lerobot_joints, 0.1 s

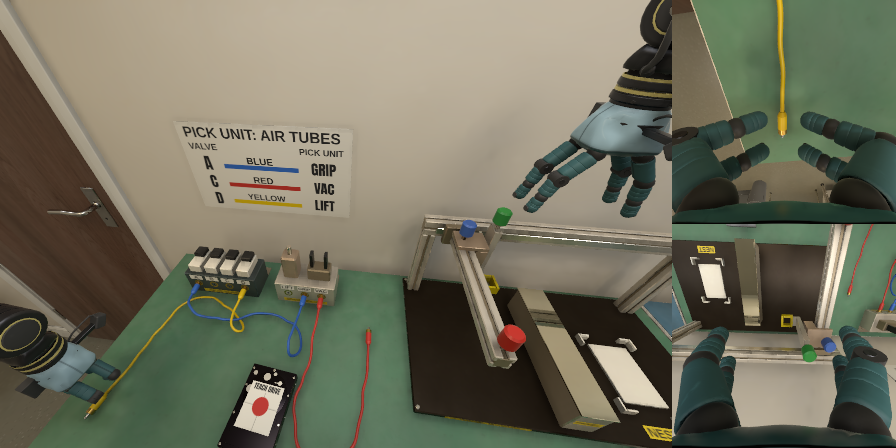R joints 128 49 -105 77 -69 110 118, 493 -314 408, 0 0 -100, 0 100 0, 112, tips 19 -66 131, 19 66 131, -19 66 131, -19 -66 131. L joints 87 109 -112 113 81 -66 86, 291 503 50, 2 0 -100, -17 -99 0, 28, tips 19 22 110, 19 -22 110, -19 -22 109, -19 22 109. Torso joints 770. Base. Camera 138 9 622, 78 7 -63, 9 -100 0
{"right_j1.pos": 128.4, "right_j2.pos": 49.5, "right_j3.pos": -104.6, "right_j4.pos": 77.5, "right_j5.pos": -69.0, "right_j6.pos": 110.0, "right_j7.pos": 118.5, "right_grip.pos": 100, "right_thumb_x.pos": 18.6, "right_thumb_y.pos": -65.9, "right_thumb_z.pos": 131.1, "right_index_x.pos": 18.6, "right_index_y.pos": 65.7, "right_index_z.pos": 131.2, "right_middle_x.pos": -18.6, "right_middle_y.pos": 65.7, "right_middle_z.pos": 131.2, "right_ring_x.pos": -18.6, "right_ring_y.pos": -65.7, "right_ring_z.pos": 131.2, "left_j1.pos": 87.3, "left_j2.pos": 109.3, "left_j3.pos": -111.6, "left_j4.pos": 113.5, "left_j5.pos": 80.6, "left_j6.pos": -66.2, "left_j7.pos": 86.4, "left_grip.pos": 25, "left_thumb_x.pos": 18.5, "left_thumb_y.pos": 21.9, "left_thumb_z.pos": 109.5, "left_index_x.pos": 18.6, "left_index_y.pos": -22.2, "left_index_z.pos": 109.6, "left_middle_x.pos": -18.6, "left_middle_y.pos": -22.3, "left_middle_z.pos": 109.2, "left_ring_x.pos": -18.6, "left_ring_y.pos": 22.0, "left_ring_z.pos": 109.0, "t1.pos": 770.2, "forward.pos": 0.0, "left.pos": 0.0, "turn_left.pos": 0.0}

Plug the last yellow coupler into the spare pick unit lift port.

{"right_j1.pos": 128.3, "right_j2.pos": 49.4, "right_j3.pos": -104.6, "right_j4.pos": 77.4, "right_j5.pos": -69.0, "right_j6.pos": 110.0, "right_j7.pos": 118.5, "right_grip.pos": 100, "right_thumb_x.pos": 18.6, "right_thumb_y.pos": -65.8, "right_thumb_z.pos": 131.2, "right_index_x.pos": 18.6, "right_index_y.pos": 65.7, "right_index_z.pos": 131.2, "right_middle_x.pos": -18.6, "right_middle_y.pos": 65.7, "right_middle_z.pos": 131.2, "right_ring_x.pos": -18.6, "right_ring_y.pos": -65.7, "right_ring_z.pos": 131.2, "left_j1.pos": 86.4, "left_j2.pos": 107.1, "left_j3.pos": -113.9, "left_j4.pos": 111.3, "left_j5.pos": 80.3, "left_j6.pos": -62.9, "left_j7.pos": 86.6, "left_grip.pos": 25, "left_thumb_x.pos": 18.5, "left_thumb_y.pos": 21.8, "left_thumb_z.pos": 109.6, "left_index_x.pos": 18.6, "left_index_y.pos": -22.1, "left_index_z.pos": 109.7, "left_middle_x.pos": -18.6, "left_middle_y.pos": -22.1, "left_middle_z.pos": 109.1, "left_ring_x.pos": -18.6, "left_ring_y.pos": 21.9, "left_ring_z.pos": 109.0, "t1.pos": 770.1, "forward.pos": 0.0, "left.pos": 0.0, "turn_left.pos": 0.0}
